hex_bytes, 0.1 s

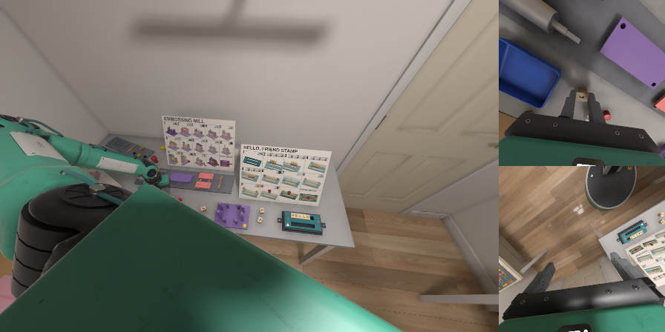R 530 327 37, 0 100 0, -88 0 48, 110. L -453 788 441, 0 100 -1, 96 0 27, 23. Base. Head 29 52. Camera 822, 0 78 62, 100 0 0

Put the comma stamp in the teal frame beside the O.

8008008008008008000008007FF78D800800800FFF800800800800800
